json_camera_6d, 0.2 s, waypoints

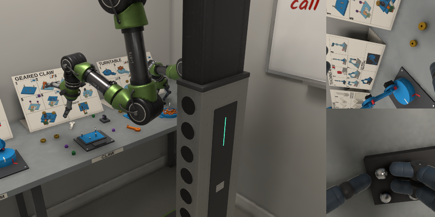R -10 -46 1811, 1 92 39, -81 24 -54, 21, tips 0 -20 129, 12 19 131, -12 19 130. L -460 -37 1265, -68 33 66, 47 88 3, 126, tips 0 75 145, 12 -74 147, -12 -74 147. Base. Camera 692, -1 -92 -39
{"right": {"position": [-0.010, -0.046, 1.811], "rotation": [0.590, 0.313, -0.744, -0.807, 0.240, -0.539], "gripper": 0.021, "thumb": [0.000, -0.020, 0.129], "index": [0.012, 0.019, 0.131], "middle": [-0.012, 0.019, 0.130]}, "left": {"position": [-0.460, -0.037, 1.265], "rotation": [0.571, -0.328, 0.753, 0.466, 0.884, 0.032], "gripper": 0.126, "thumb": [0.000, 0.075, 0.145], "index": [0.012, -0.074, 0.147], "middle": [-0.012, -0.074, 0.147]}, "base": [0.000, 0.000, 0.000]}

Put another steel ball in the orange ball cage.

{"right": {"position": [-0.010, -0.041, 1.813], "rotation": [0.590, 0.313, -0.744, -0.807, 0.240, -0.539], "gripper": 0.021, "thumb": [0.000, -0.020, 0.129], "index": [0.012, 0.019, 0.131], "middle": [-0.012, 0.019, 0.130]}, "left": {"position": [-0.460, -0.037, 1.265], "rotation": [0.571, -0.328, 0.753, 0.466, 0.884, 0.032], "gripper": 0.126, "thumb": [0.000, 0.075, 0.145], "index": [0.012, -0.074, 0.147], "middle": [-0.012, -0.074, 0.147]}, "base": [0.000, 0.000, 0.000]}
